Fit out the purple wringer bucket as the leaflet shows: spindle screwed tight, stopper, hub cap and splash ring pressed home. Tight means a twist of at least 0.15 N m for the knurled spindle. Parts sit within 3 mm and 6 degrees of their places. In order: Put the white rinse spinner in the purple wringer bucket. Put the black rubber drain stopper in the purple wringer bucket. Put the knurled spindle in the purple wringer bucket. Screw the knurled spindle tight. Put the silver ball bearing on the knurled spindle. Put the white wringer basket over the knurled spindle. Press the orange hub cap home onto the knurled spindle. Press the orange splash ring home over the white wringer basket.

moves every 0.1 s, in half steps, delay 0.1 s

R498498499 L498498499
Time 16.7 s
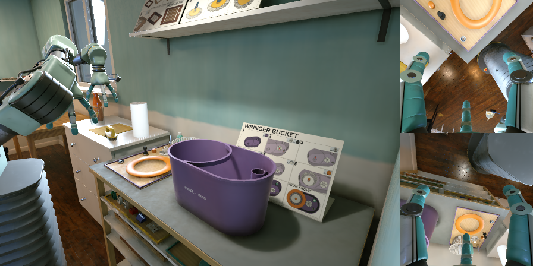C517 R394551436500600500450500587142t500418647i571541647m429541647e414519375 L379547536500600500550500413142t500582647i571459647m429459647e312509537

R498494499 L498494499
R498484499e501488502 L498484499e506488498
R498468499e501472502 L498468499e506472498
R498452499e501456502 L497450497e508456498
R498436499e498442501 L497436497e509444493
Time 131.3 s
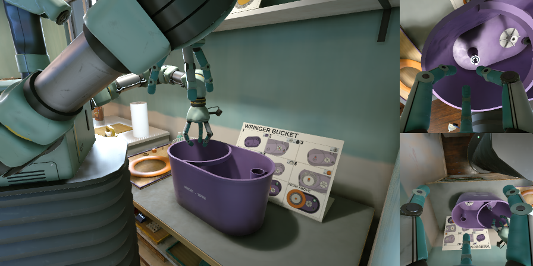C517 R493516379500600500477500597142t500418647i571541647m429541647e495483314 L500576467500600500577500436044t500530646i526485646m475485646e450511514

L471472643
L472490647e419498545
L472502647
L472512647
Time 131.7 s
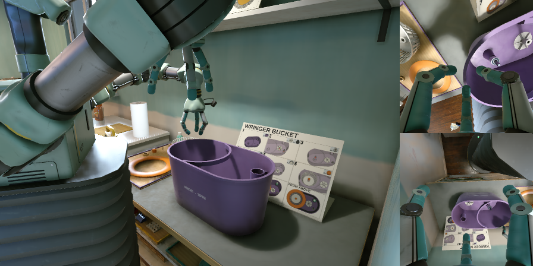C517 R492516379500600500477500597142t500418647i571541647m429541647e495484314 L496572489500600500577500436044t500530646i526485646m475485646e436509522

L472520647
L470528645
L469536643
L471542641
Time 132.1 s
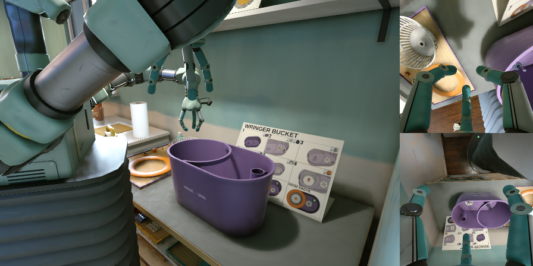C517 R492516379500600500477500597142t500418647i571541647m429541647e495483314 L492576511500600500576500436044t500530646i526485646m475485646e425511528

L472548639
L474554636
L475558636
L476564631
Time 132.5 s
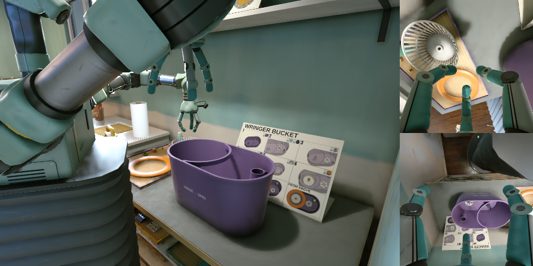C517 R492516379500600500477500597142t500418647i571541647m429541647e495483314 L489583533500600500576500436044t500530646i526485646m475485646e418516531

L475570627
L477574610
L480574591
L484566563
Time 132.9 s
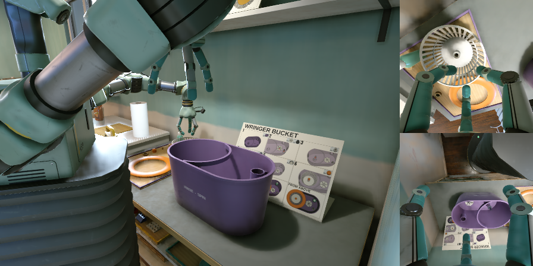C517 R492516379500600500477500597142t500418647i571541647m429541647e495483314 L486595552500600500577500436044t500530646i526485646m475485646e418522532

L490556538
L493536519
hold
hold
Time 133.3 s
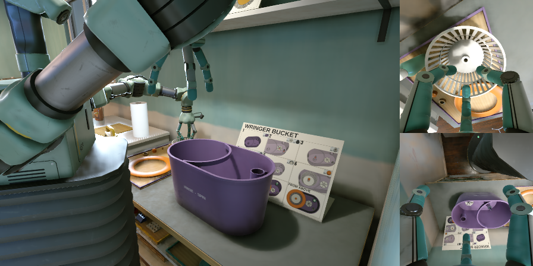C517 R492516379500600500477500597142t500418647i571541647m429541647e495483314 L484603559500600500576500436044t500530646i526485646m475485646e421527532

hold
hold
L497510497
L496526495
L495552495
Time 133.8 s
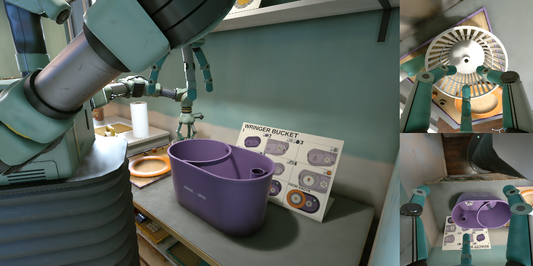C517 R492516379500600500477500597142t500418647i571541647m429541647e495483314 L484604559500600500576500436044t500530646i526485646m475485646e421527532

L495572495
L493586498500500500500
L495588497
L497578497
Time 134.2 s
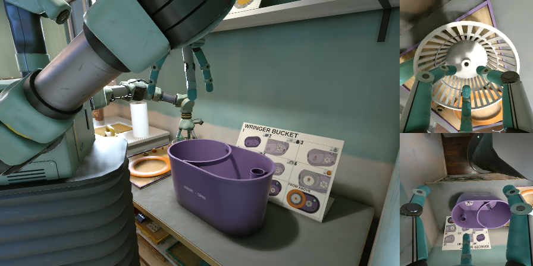C517 R492516379500600500477500597142t500418647i571541647m429541647e495483314 L484614559500600500577500436044t500530646i526485646m475485646e422532531

L497566497
L497552497
L497540497
L497524497
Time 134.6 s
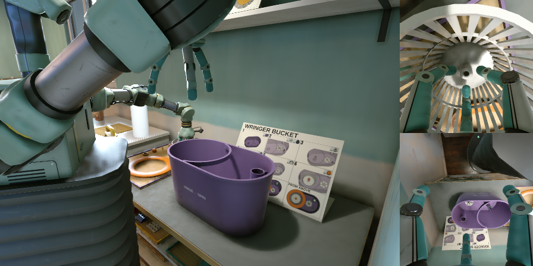C517 R492516379500600500477500597142t500418647i571541647m429541647e495483314 L483626559500600500577500436044t500530646i526485646m475485646e425538530

hold
hold
hold
hold
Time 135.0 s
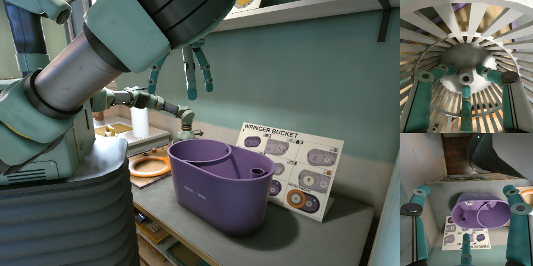C517 R492516379500600500477500597142t500418647i571541647m429541647e495483314 L483629559500600500577500436044t500530646i526485646m475485646e426540529

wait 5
Lt500492500i493503500m506504500
L499496498t500489500i490505500m509505500
Lt500490500m509505500
Lt500496499i495503498m505503499
Lt500493496i490506494m509506495
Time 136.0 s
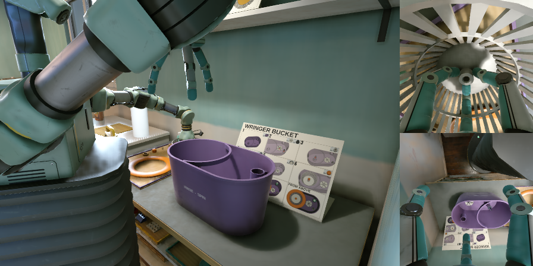C517 R492516379500600500477500597142t500418647i571541647m429541647e495483314 L483629559500600500577500436027t500521647i519489647m482489646e426541529

Lt500487493i484510490m515509491
L499496496t500491496i489507495m510505495
Lt500492497
Lm509505496
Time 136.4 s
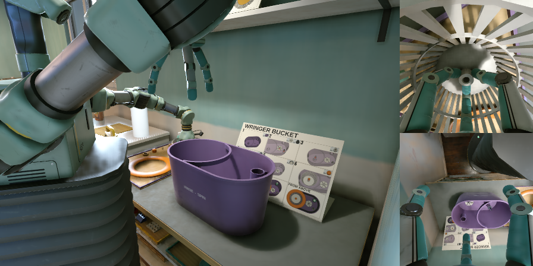C517 R492516379500600500477500597142t500418647i571541647m429541647e495483314 L483629559500600500577500436022t500519645i517490645m484491645e426541529

hold
L499492496
L498480499
L497462497
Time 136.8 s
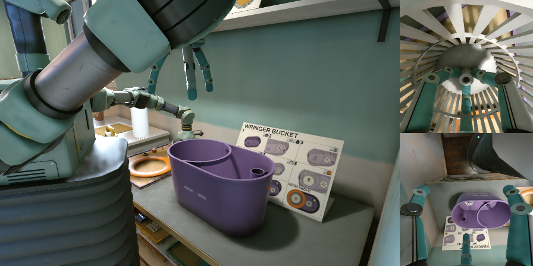C517 R492516379500600500477500597142t500418647i571541647m429541647e495483314 L484629559500600500577500436023t500519646i517490646m484490645e426541529

L498432492
L501404481
Re501502504 L503380466i489507494m509507495e478432510
L506366448t500490495i487508493m511508494
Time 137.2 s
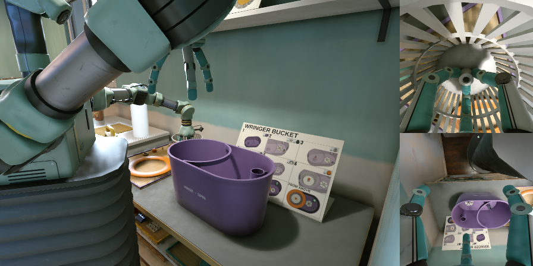C517 R492516379500600500477500597142t500418647i571541647m429541647e495483314 L484620558500600500577500436023t500519646i517490646m484490645e423536531

L510366431t500488495i485509492m513509493
L511370414t500488494i484509491m514508492
L512378403
L512384395t500488494
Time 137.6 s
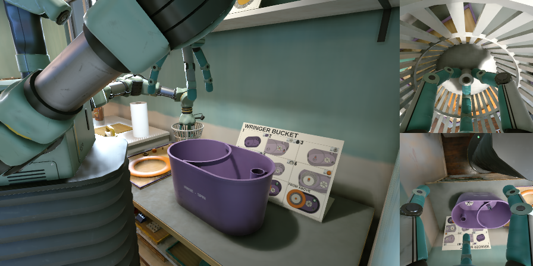C517 R492516379500600500477500597142t500418647i571541647m429541647e495484314 L485600548500600500577500436022t500519645i517490645m484491645e418525532

L516392387
L518400379
L520408372
L521416366
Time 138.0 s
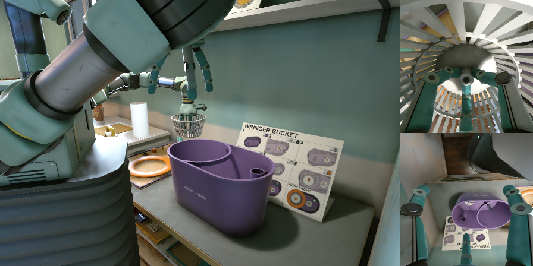C517 R492516379500600500477500597142t500418647i571541647m429541647e495484314 L488584531500600501577500436022t500519645i517490645m484491645e417518532

L520424362
L519430358
L517440354
L519448352498500501500
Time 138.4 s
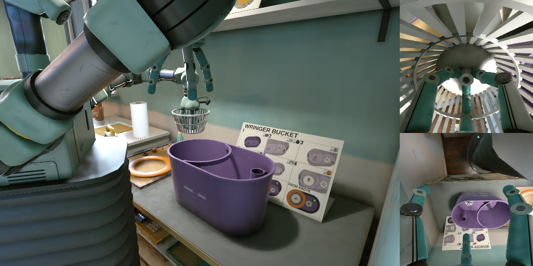C517 R492516379500600500477500597142t500418647i571541647m429541647e495484314 L491573511500600501577500436022t500519645i517490645m484491645e422512529

L521458351e574466461
L520470349e581470455
L522484349
L522502347
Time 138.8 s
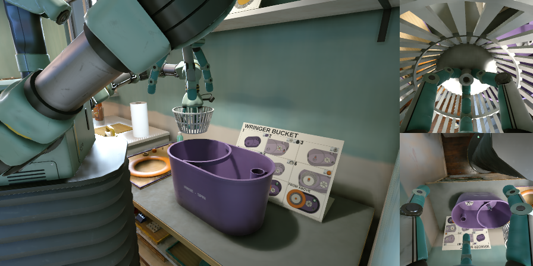C517 R492516379500600500477500597142t500418647i571541647m429541647e495483315 L495567488500600500577500436022t500519645i517490645m484491645e432507524

L523524350
L519544360
L515562384
L512574409
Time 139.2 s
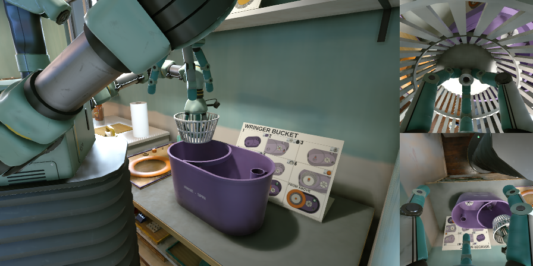C517 R493516379500600500477500597142t500418647i571541647m429541647e495484315 L498571466499600500577501436022t500519645i517490645m484491645e446506515

L508572440
L505562465
L500540484
hold
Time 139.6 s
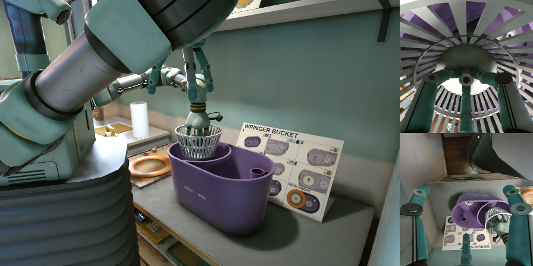C517 R493516379500600500477500597142t500418647i571541647m429541647e495483315 L500582456499600500577500436022t500519645i517490645m484491645e455512510

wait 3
Li485510492m513509493
hold
L498498501
hold
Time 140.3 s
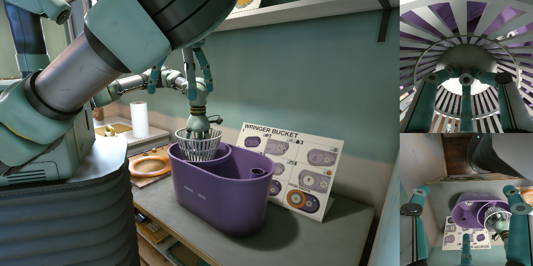C517 R493516379500600500477500597142t500418647i571541647m429541647e495484314 L500584456500600500577500436022t500519645i517491645m484491645e456514510

L498498501
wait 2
L498514501
L498530501501500498500
L498550501
L498558501
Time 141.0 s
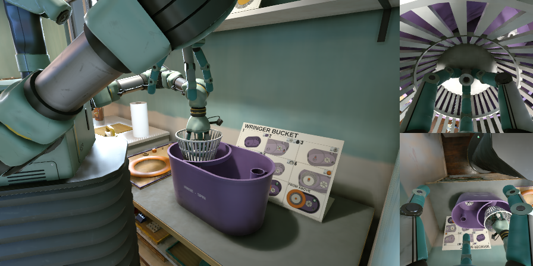C517 R492516379500600500477500597142t500418647i571541647m429541647e495484314 L500586456500600500577500436022t500519645i517491645m484491645e456515510

L498556501501500498500
L498550501
L498542501
L499540498
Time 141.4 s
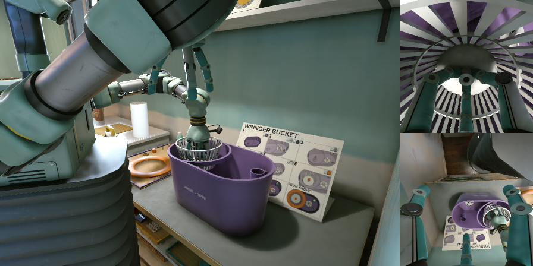C517 R493516379500600500477500597142t500418647i571541647m429541647e495484314 L500595457501600501577500436022t500519645i517491645m484491645e457521510

L498540499
L498536499
L498524501
L498512499
